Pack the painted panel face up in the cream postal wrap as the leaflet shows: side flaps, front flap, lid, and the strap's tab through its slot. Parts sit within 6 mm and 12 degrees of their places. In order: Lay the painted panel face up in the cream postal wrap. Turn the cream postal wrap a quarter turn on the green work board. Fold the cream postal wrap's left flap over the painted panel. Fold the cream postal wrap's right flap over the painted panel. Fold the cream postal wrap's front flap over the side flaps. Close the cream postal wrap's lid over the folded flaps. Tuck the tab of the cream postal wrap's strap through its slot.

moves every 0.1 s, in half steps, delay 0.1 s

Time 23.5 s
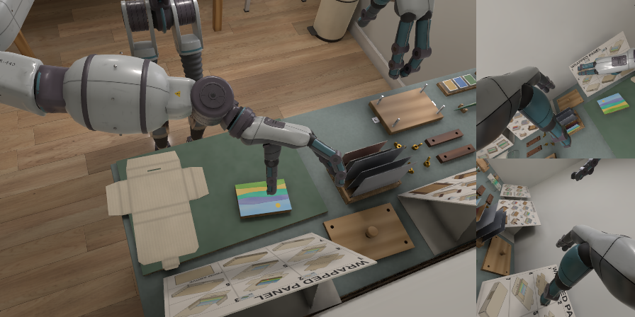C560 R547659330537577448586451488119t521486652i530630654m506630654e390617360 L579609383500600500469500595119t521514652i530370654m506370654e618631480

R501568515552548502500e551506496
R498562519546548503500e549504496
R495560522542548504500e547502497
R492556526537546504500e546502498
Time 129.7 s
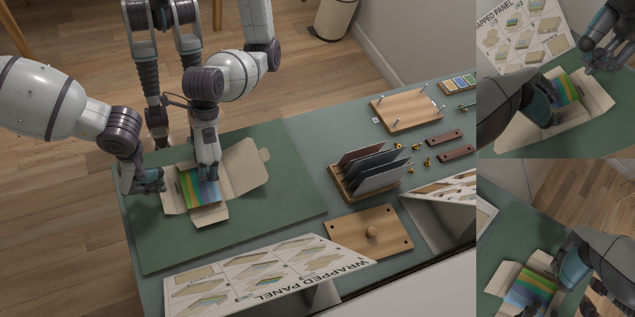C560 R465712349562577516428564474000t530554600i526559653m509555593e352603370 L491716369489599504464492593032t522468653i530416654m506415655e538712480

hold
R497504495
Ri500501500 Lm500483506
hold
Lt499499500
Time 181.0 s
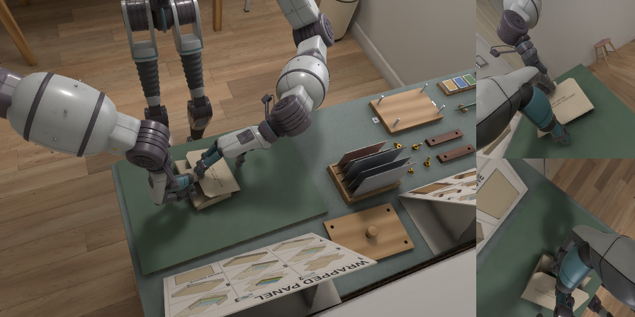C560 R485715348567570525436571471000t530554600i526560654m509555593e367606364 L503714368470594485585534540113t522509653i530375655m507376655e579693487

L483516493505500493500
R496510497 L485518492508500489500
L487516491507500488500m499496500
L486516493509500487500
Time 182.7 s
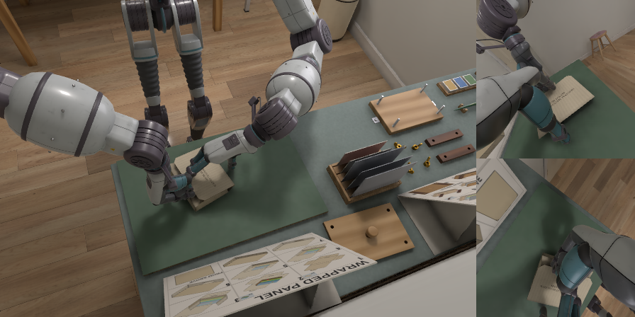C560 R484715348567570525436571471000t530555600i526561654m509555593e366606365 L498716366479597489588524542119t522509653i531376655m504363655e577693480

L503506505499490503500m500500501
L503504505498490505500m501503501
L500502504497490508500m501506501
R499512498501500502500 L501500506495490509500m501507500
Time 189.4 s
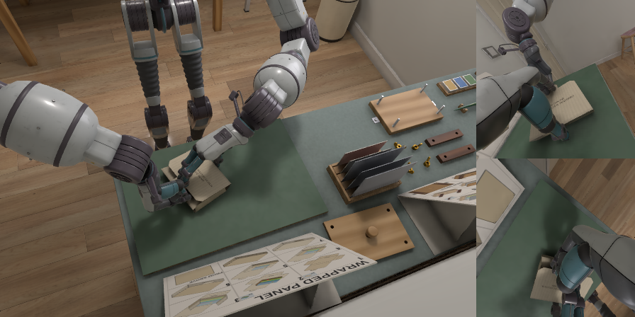C560 R481715345573561531444579477000t530554600i526560654m509555593e360609367 L491717366474594478572534560104t522504654i530379655m506379655e570700490

L498506496505500496500t499503499
L498504496
L498504496502500499500m499499499
hold
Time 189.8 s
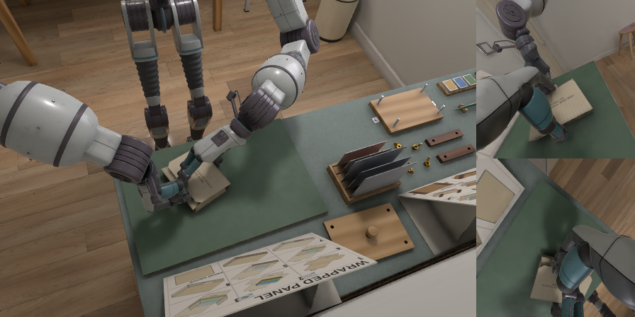C560 R481715345573561531444579477000t530554600i526560654m509555593e360610367 L490717366477595481573530561105t521504653i530379655m506379655e570700488

hold
Lm499499500
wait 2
L500504496503500496500m500499501
L498504492505498493500
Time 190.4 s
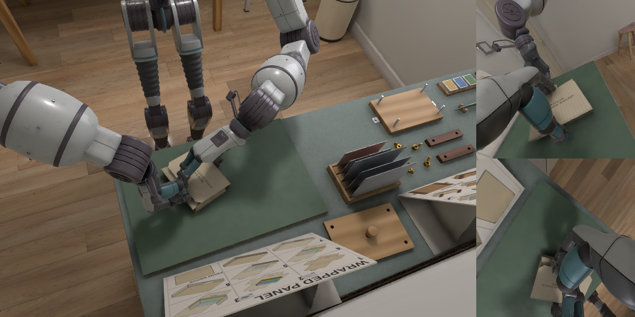C560 R481715345573561531444579477000t530554600i526560654m509555593e360610367 L490717366478596482574528561106t521505653i530379655m506379654e570700488

L496504491506498490500
L495502494507500492500t500499500
L496502495505500493500
L497504495m500501500
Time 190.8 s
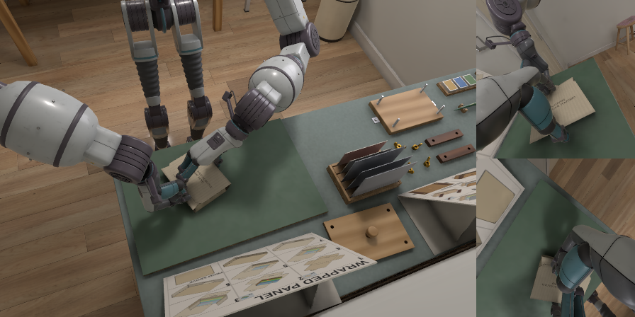C560 R481715345573561531444579477000t530554600i526560654m509555593e360609367 L490718365484598486575521563107t521506653i530379655m506378654e569699483

R497506499 L496506495
R498502501 L496506495504500498500t500498501
R498498501
R495496498500496500500 Lm499500501
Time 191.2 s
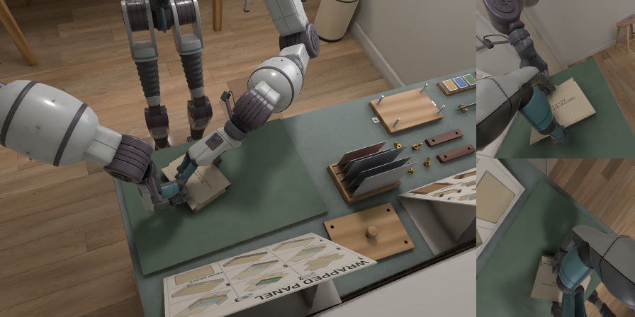C560 R481714345573561531444579477000t530555600i525563655m509555593e360609367 L489717364484598487575521563108t521507653i530379655m506379654e568699482

R489500485495478504500 Lt501496501
R482506476489460510500 Lt500496501m500502500
R483516475489464510500i498511502e518494491 Lt500493501i500503500m500504500
R487524482494476505500i498510502e515500495 Lt500488502i500506501m500506500
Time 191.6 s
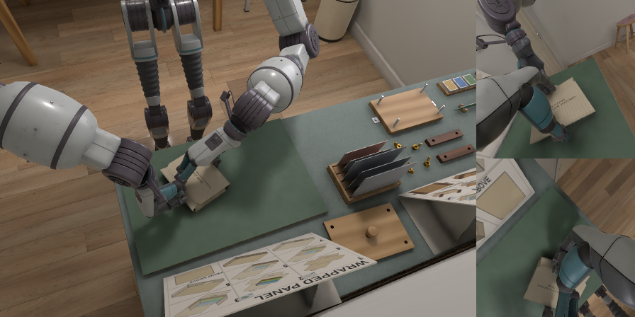C560 R478715342563566541447575461000t530555600i524569656m509555593e362608367 L489717364484598487575521563106t521505653i530380655m506378654e568699482

R497520493i500497499 Lt500487502i500507501
R505510502i501491498 Lt500489502i500504501
R506508508i501495499 Lt500495500i500501500
R509504509i501494498 Lt500496500i500499500m501503500
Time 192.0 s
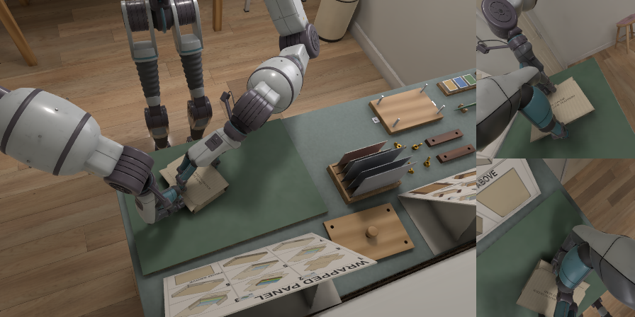C560 R478718342561567543448574458000t530555600i525566655m509555593e363609366 L489717364484598486575521563099t522501654i529384656m505380654e568699482

R508502507 Lt499497500
Ri501495499 Lt498499500i500498500m501501501
Ri501494498 Lt497500500i500498500
Lt498501500i500497500
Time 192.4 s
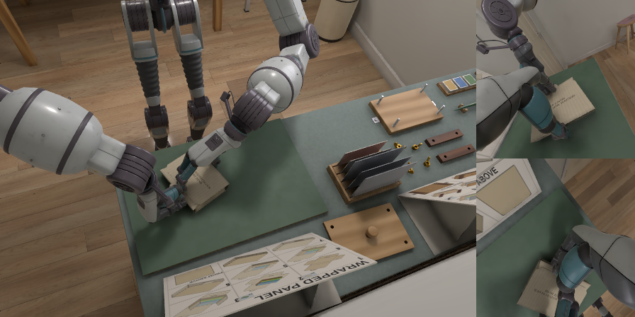C560 R479718342560567543448574458000t530555600i525565655m509555593e364609366 L489717364484598486575521563100t522502654i529382656m506380654e568699482

Lt499501500i500497499
R504500503i501493498 L499506498t500501500m500499500
R504498503i501492498 L499506498502500499500t500502500i500498499m500498500
R504498503 L499506498500498500500t499503499i500497499m500496500
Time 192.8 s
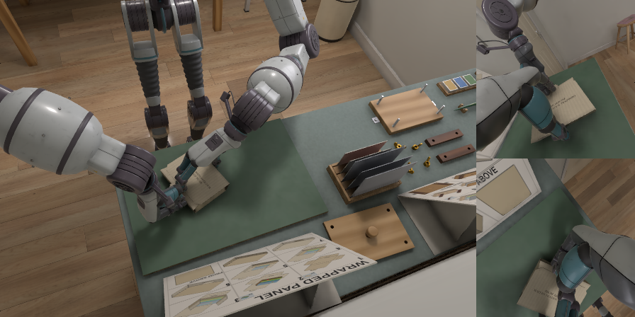C560 R479718342560567543448574458000t530555600i525563655m509555593e364609366 L489717364484598486574521563104t522505654i529379655m506382654e568699482

R506498504i502490497 Li500498500
R507496505 L496504497501498497500m500494501
Ri502490496 L496504497501496497500t500501500m500493500
R504498505 L497504499502498499500
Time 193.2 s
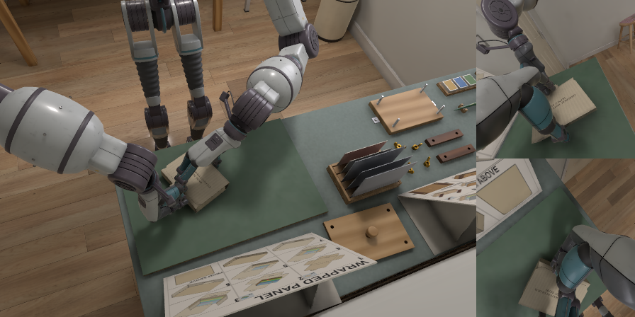C560 R480718343560567543448574458000t530554600i526559653m509555593e364609366 L489717364484598485573522565108t521507653i529377655m506380654e568700483

R504500505 L499504498m499493500
R506500504i500495498
R506500504 Lm499494501
Lm499494500
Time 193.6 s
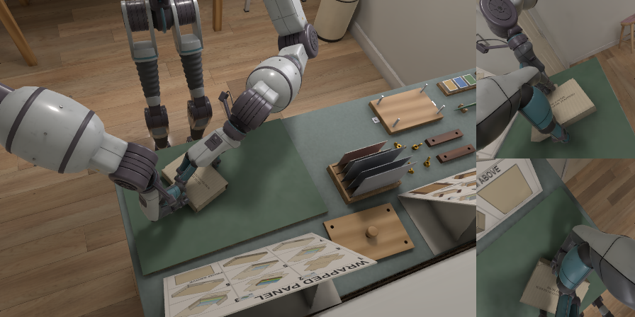C560 R480718343560567543448574458000t530553600i526558653m509555593e364609366 L489718363484598485573521565109t521507653i529377655m506378655e568700483

hold
Ri500496499 Lm500495500
hold
hold
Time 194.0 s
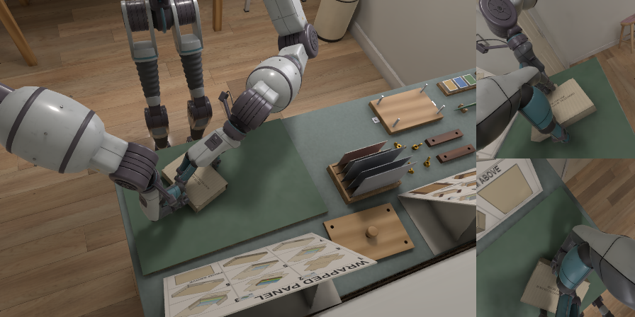C560 R480718343560567543448574458000t530554600i526558653m509555593e364609366 L489718364484598485573521565110t521507653i529377655m506377655e568700483

L498502501502498499500
L496500502502496499500
hold
R501498502500498500500 L496502500500498500500
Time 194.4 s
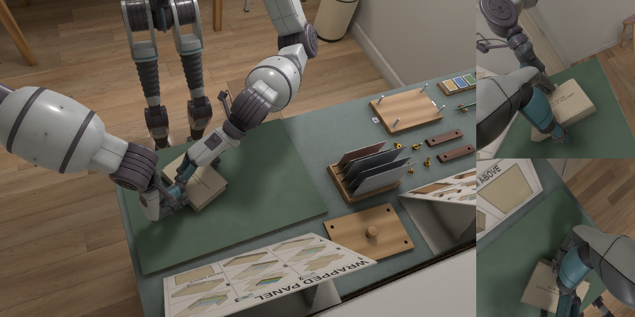C560 R480718343560567543448574458000t530555600i526558653m509555593e364609366 L489717364485598486572521566110t521507653i529377655m505376655e567700483

R496492491498492501500 L497502504500496500500m500496499
R491482482497486504500 L498502505
R488468484493488508500i500499500 L499500507
R483460497488496512500i499503501e501456497 L501500506m501500500
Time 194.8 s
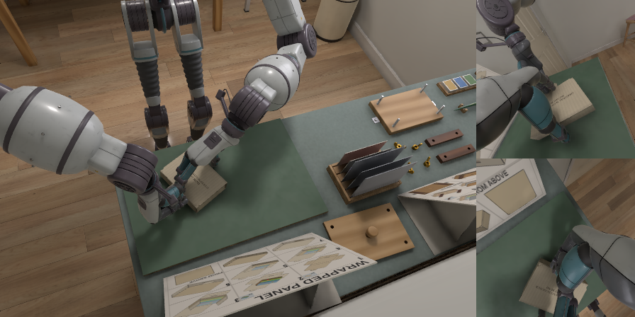C560 R478714341555570546449572452000t530555600i526557653m509555593e364606365 L489717365485598485570521568112t521507653i529377655m505373654e567701485

R475472523490500511500 L503502507m501501500
R470490539 L503502507m501502500
R470506539 L503502505i501501500
R474512530 Lm501503500
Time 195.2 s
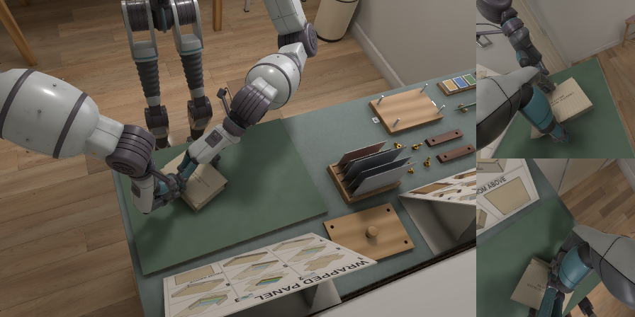C560 R473711347552575542446567449000t530554600i526559654m509555593e360602367 L489717366485598485570521568111t521507653i530377655m506374654e568701486

R485510516 Lm501503500
Lm501504501
Lm500504501
hold
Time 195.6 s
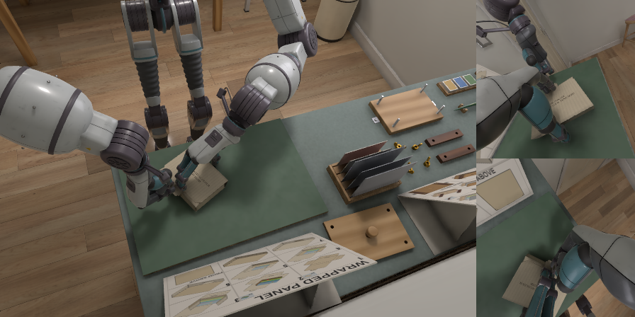C560 R471712349552574542446567449000t530554600i526559654m509555593e358602368 L489718366485598485571521568110t521507653i530378655m506375654e568701486

Lm500504500
Li499500500m500504500
R500502500 Lm500504500
R496508502500498500500 L503504501m500504500
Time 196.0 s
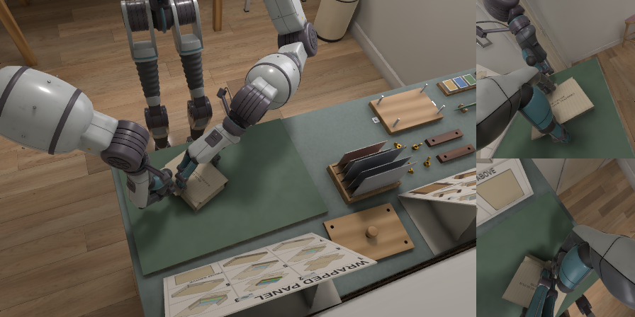C560 R471712349552574542446567449000t530554600i526559654m509555593e358602368 L489718366485598485571521568110t521507653i530378655m506376654e568701486

R494512501500496500500 L503506501m500504501
R496514500500496500500 L500506500
R499512498 L500506500
R500512500 Lm500504501
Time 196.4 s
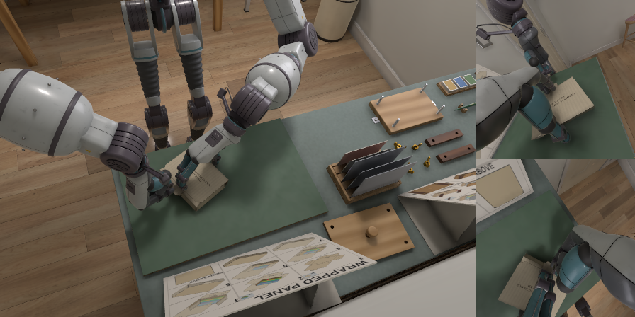C560 R470715349551574544447567448000t530554600i526559653m509555593e358604368 L489718366485598484570522567109t521507653i530378655m506377654e568701486

R500514500e505500497
R500516500i500501500
R499514498
R499512498 Lm499505500
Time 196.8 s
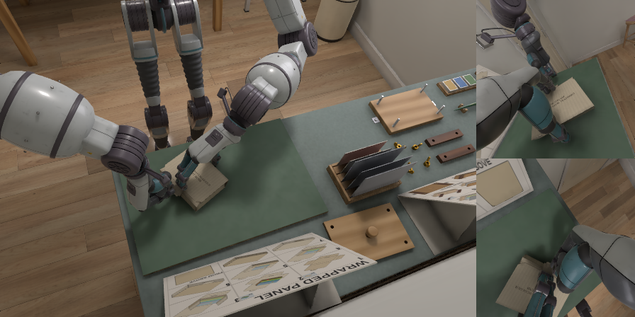C560 R470717349551574543447567448000t530554600i526558653m509555593e359604368 L489718366484597484570523567110t521507653i529378655m506377655e568701487

R500508500i499503501
L500506500
L502504499i501500500m500505501
L499502498
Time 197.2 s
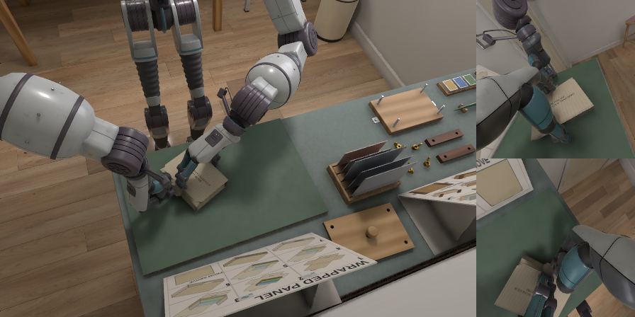C560 R470718349551574543447567448000t530554600i526559653m509555593e359605368 L489718366484597484570523567110t521507653i529378655m505377654e568701487

L498502496
L496502495i500499500
Ri499503501 L496504495
L496504495
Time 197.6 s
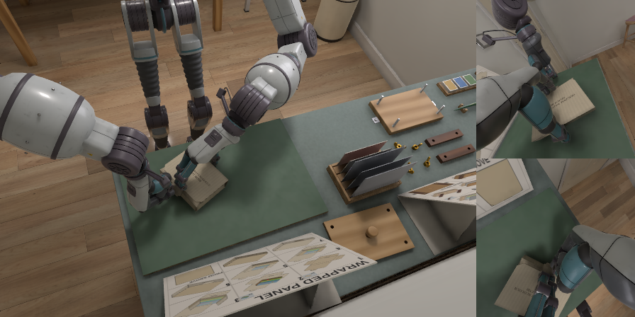C560 R470718349551574543447567448000t530554600i526559653m509555593e359605368 L488717365485598484570522567109t521507653i530377655m506380655e567701485

Li500501500m500501500
L498506496
Lm500499500
Lm500498501
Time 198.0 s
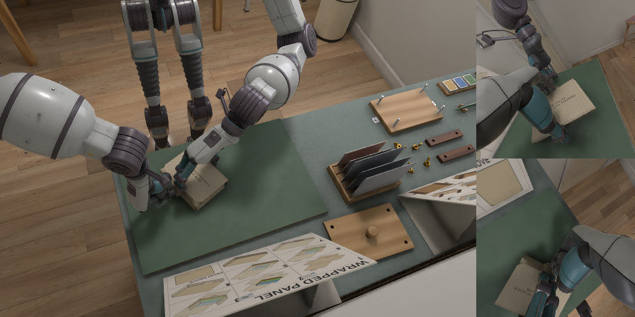C560 R470718349551574543447567447000t530555600i526560654m509555593e359605368 L488717365485598484570522567108t521507653i530378655m506381654e567701485

hold
Lm499497501
L497508499506500495500m499496501
R500502500 L496512497508500494500
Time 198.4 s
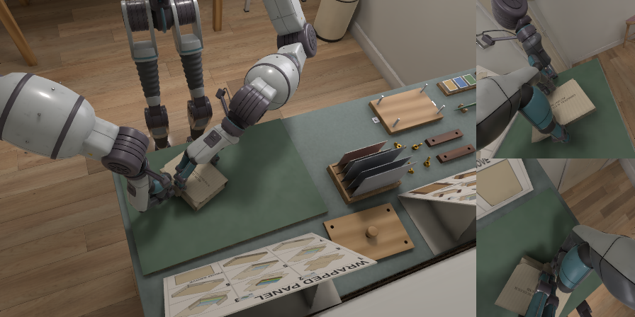C560 R470717349551574543447567447000t530555600i526560654m509555593e359605368 L488717365485598485571521568108t521507653i530378655m506380654e567701485

R499502498 L497516495510498493500m499496501
R497502499 L498520496511498490500
Ri500501500 L498522496511500490500m499496501
R500506500
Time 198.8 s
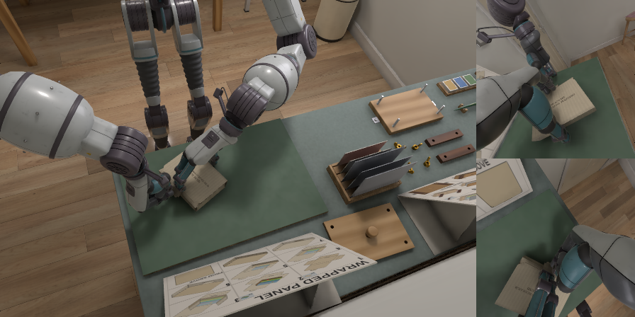C560 R469717348551575543447567447000t530555600i526561654m509555593e358604368 L488717365488598487571518568110t521507653i530377654m506377654e567700482

R503510501 L498522496510500493500
R504510503i500498499
R504512505i500499500
R506512504
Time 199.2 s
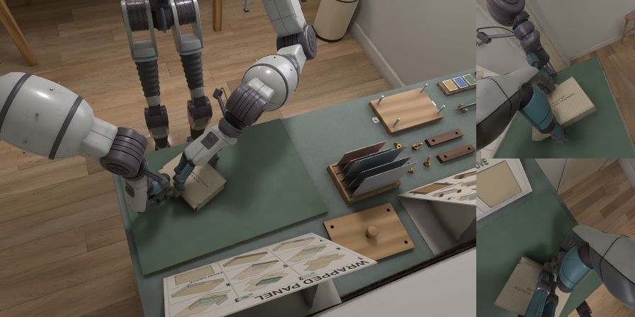C560 R469718348551575543447566447000t530555600i526560653m509555593e358605368 L488717365488599487571517568110t521507653i530377654m506376654e566700482

R508512507i500499500 Lm498499501
R509512509 L499522498i499501501m498499502
R511512510i500501500
R511512510
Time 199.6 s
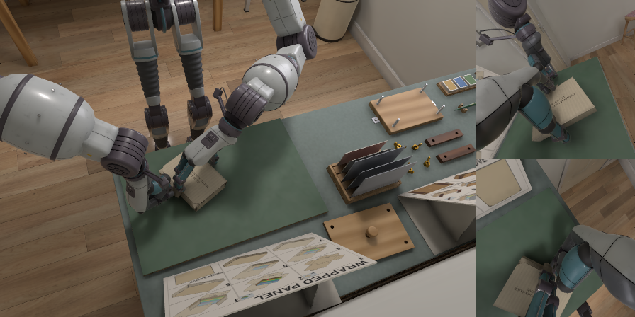C560 R469719349551575543447567447000t530555600i526560654m509555593e359606367 L488717365488598487571518568110t521507653i529377655m506377654e567700482

R512510512i500499500
R511508510i500499500
R511506510i500497499 Li500499499m498497502
R511504508i500498499
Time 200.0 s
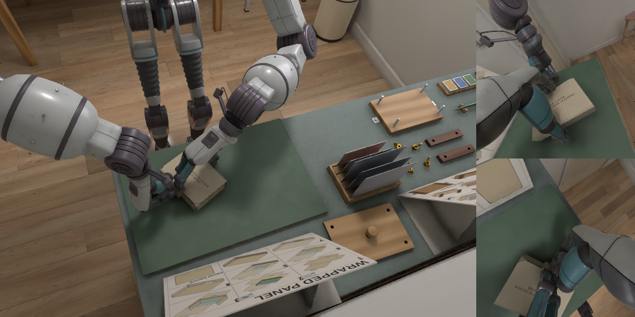C560 R471720350551575543447567448000t530555600i525564655m509555593e360606367 L488717365488598487571518568111t521507653i529376655m506376654e567700482

R509500505
hold
R505500502i501494498 Li501501500m497500502
Ri501492498
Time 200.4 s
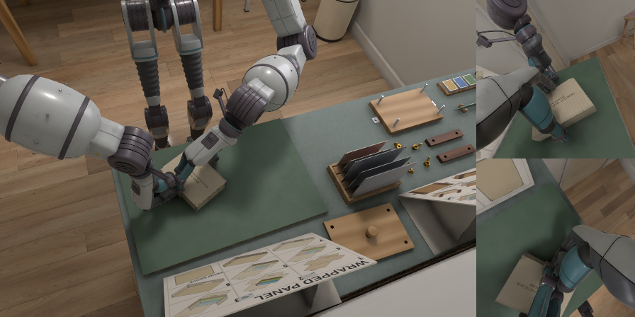C560 R471720351551575543447566448000t530555600i525567655m509555593e361606367 L488717365488599487571517568111t521507653i530377654m506376655e567700482

Li501501500
Ri501492497
Rt499499500i502491497 Lm498501501
Ri502492497
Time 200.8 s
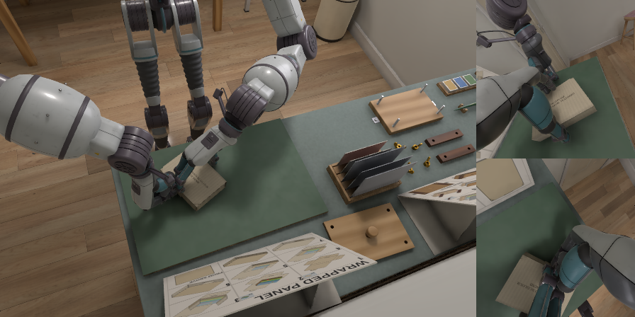C560 R472720351551575543447567448000t530555600i525563654m509555593e361606367 L488717365488599487571517568110t521507653i530378654m506376655e567700482

Ri502490496 Li499500500
R501502497 L500520500507498497500
R498502496i500495498 L500518500505498497500m498502501
R497500493i500495498 L500516500504500498500
